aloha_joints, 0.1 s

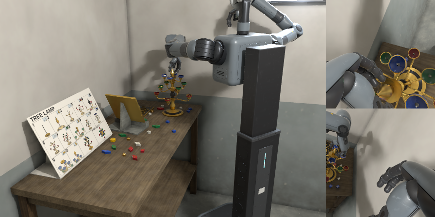R joints 26 94 27 128 104 -97 40, 422 -291 643, 0 1 -100, 99 16 1, 58, tips 17 10 123, 27 84 124, 6 84 124, -13 40 66. L joints 81 20 -62 51 81 -81 -36, 687 28 325, 0 44 -90, -18 89 43, 41, tips 17 -18 123, 26 -75 124, 6 -76 124, -13 -40 66. Torso joints 829. Base. Camera -1132 1181 810, 81 -48 -34, -51 -86 -2
[1.418, 0.351, -1.080, 0.897, 1.409, -1.420, -0.636, 0.43, 0.017, -0.018, 0.123, 0.026, -0.075, 0.124, 0.006, -0.076, 0.124, -0.013, -0.040, 0.066, 0.449, 1.638, 0.479, 2.228, 1.817, -1.698, 0.702, 0.60, 0.017, 0.010, 0.123, 0.027, 0.084, 0.124, 0.006, 0.084, 0.124, -0.013, 0.040, 0.066, 0.829, 0.000, 0.000, 0.000]

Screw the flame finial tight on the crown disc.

[1.419, 0.380, -1.134, 0.944, 1.339, -1.380, -0.104, 0.43, 0.017, -0.018, 0.123, 0.026, -0.075, 0.124, 0.006, -0.075, 0.124, -0.013, -0.040, 0.066, 0.448, 1.638, 0.479, 2.229, 1.816, -1.698, 0.702, 0.60, 0.017, 0.010, 0.123, 0.027, 0.083, 0.124, 0.006, 0.084, 0.124, -0.013, 0.040, 0.066, 0.829, 0.000, 0.000, 0.000]
